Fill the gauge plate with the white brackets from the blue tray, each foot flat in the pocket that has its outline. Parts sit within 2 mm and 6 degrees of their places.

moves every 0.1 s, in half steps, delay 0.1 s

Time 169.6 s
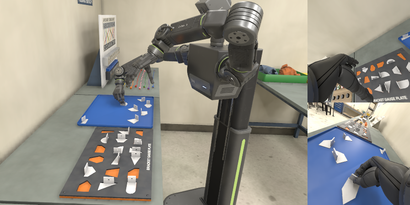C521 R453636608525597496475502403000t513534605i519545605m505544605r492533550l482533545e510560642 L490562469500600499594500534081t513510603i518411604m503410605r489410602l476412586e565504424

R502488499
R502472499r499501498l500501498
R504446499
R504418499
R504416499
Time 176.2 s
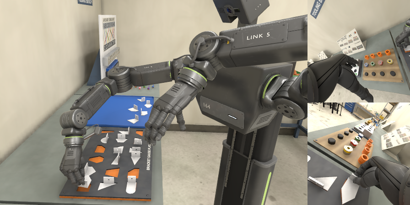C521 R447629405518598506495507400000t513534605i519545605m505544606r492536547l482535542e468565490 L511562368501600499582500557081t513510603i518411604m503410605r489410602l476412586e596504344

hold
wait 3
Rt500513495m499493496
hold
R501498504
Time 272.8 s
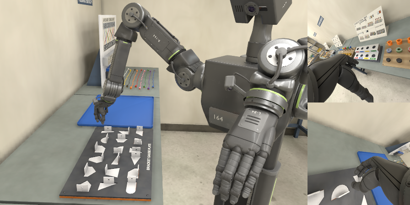C521 R444616499502600497441503580020t513523605i520556606m505556605r492534555l482533550e485502489 L538562331501600500564500577081t513510603i518411604m503410605r489410602l476412586e625504330

R533484637505550502500
R538484635505550502500e497502497
R544484633505550502500
R546486626504548500500
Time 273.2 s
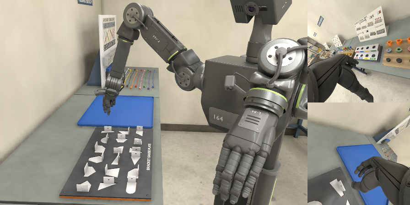C521 R448614521500600498464502593020t513523605i520556606m505556605r492534555l482533550e486502489 L538562331501600500564500577081t513510603i518411604m503410605r489410602l476412586e625504330

R547486613504544500500
R542490595504534500500
R534498573503522501500
R525502548502512499500
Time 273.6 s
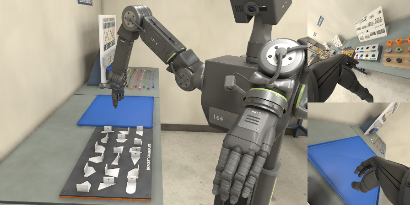C521 R455613538500600499486501599020t513523605i520556606m505556605r492534555l482533550e485504490 L538562331501600500564500577081t513510603i518411604m503410605r489410602l476412586e625504330

hold
hold
hold
hold
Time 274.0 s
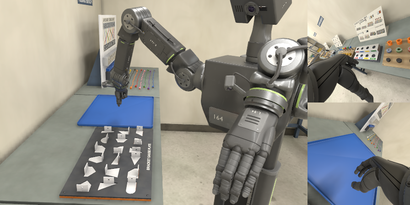C521 R457613543500600500490500599020t513523605i520556606m505556605r492534555l482533550e484505491 L538562331501600500564500577081t513510603i518411604m503410605r489410602l476412586e625504330

hold
hold
hold
hold
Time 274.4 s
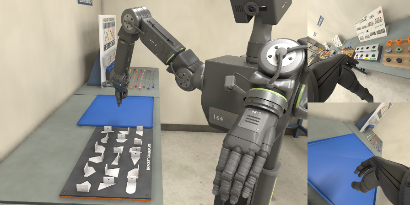C521 R457613543500600500490500599020t513523605i520556606m505556605r492534555l482533550e484505491 L538562331501600500564500577081t513510603i518411604m503410605r489410602l476412586e625504330

hold
hold
hold
hold
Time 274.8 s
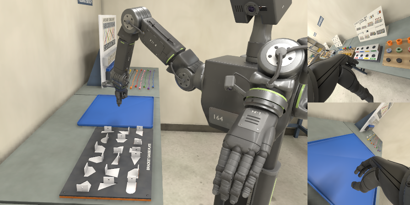C521 R457613543500600500490500599020t513523605i520556606m505556605r492534555l482533550e484505491 L538562331501600499564500577081t513510603i518411604m503410605r489410602l476412586e625504330

done
